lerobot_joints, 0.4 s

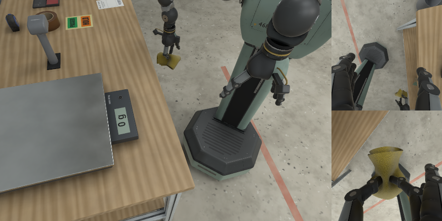R joints 37 123 -113 138 -18 -18 -100, 55 -459 779, -1 4 -100, -100 -6 0, 11, tips 0 -16 144, 23 85 142, 0 12 146, -23 84 143. L joints 136 11 -108 106 -68 41 -54, 435 -3 1115, 0 0 -100, 50 -87 0, 126, tips 0 76 145, 23 -74 147, 0 -74 147, -23 -74 147. Torso joints 708. Camera 895 -34 1566, -52 -26 -81, -49 87 4
{"right_j1.pos": 36.8, "right_j2.pos": 123.0, "right_j3.pos": -113.3, "right_j4.pos": 137.7, "right_j5.pos": -18.2, "right_j6.pos": -17.8, "right_j7.pos": -100.2, "right_grip.pos": 8, "right_thumb_x.pos": 0.0, "right_thumb_y.pos": -16.5, "right_thumb_z.pos": 144.3, "right_index_x.pos": 23.0, "right_index_y.pos": 84.9, "right_index_z.pos": 142.4, "right_middle_x.pos": 0.0, "right_middle_y.pos": 11.8, "right_middle_z.pos": 145.8, "right_ring_x.pos": -23.0, "right_ring_y.pos": 83.7, "right_ring_z.pos": 143.3, "left_j1.pos": 136.0, "left_j2.pos": 10.9, "left_j3.pos": -108.2, "left_j4.pos": 106.1, "left_j5.pos": -68.3, "left_j6.pos": 41.0, "left_j7.pos": -54.5, "left_grip.pos": 100, "left_thumb_x.pos": 0.0, "left_thumb_y.pos": 75.8, "left_thumb_z.pos": 144.9, "left_index_x.pos": 23.0, "left_index_y.pos": -74.1, "left_index_z.pos": 146.5, "left_middle_x.pos": 0.0, "left_middle_y.pos": -74.1, "left_middle_z.pos": 146.5, "left_ring_x.pos": -23.0, "left_ring_y.pos": -74.1, "left_ring_z.pos": 146.5, "t1.pos": 708.3}

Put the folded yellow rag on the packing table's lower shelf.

{"right_j1.pos": 36.4, "right_j2.pos": 123.2, "right_j3.pos": -112.8, "right_j4.pos": 138.0, "right_j5.pos": -18.3, "right_j6.pos": -17.8, "right_j7.pos": -99.9, "right_grip.pos": 0, "right_thumb_x.pos": 0.0, "right_thumb_y.pos": -5.3, "right_thumb_z.pos": 140.0, "right_index_x.pos": 23.0, "right_index_y.pos": 84.9, "right_index_z.pos": 142.5, "right_middle_x.pos": 0.0, "right_middle_y.pos": -5.2, "right_middle_z.pos": 138.5, "right_ring_x.pos": -23.0, "right_ring_y.pos": 88.0, "right_ring_z.pos": 139.4, "left_j1.pos": 136.2, "left_j2.pos": 11.0, "left_j3.pos": -108.3, "left_j4.pos": 106.0, "left_j5.pos": -68.3, "left_j6.pos": 41.2, "left_j7.pos": -54.6, "left_grip.pos": 100, "left_thumb_x.pos": 0.0, "left_thumb_y.pos": 75.8, "left_thumb_z.pos": 144.9, "left_index_x.pos": 23.0, "left_index_y.pos": -74.1, "left_index_z.pos": 146.5, "left_middle_x.pos": 0.0, "left_middle_y.pos": -74.1, "left_middle_z.pos": 146.5, "left_ring_x.pos": -23.0, "left_ring_y.pos": -74.1, "left_ring_z.pos": 146.5, "t1.pos": 665.0}
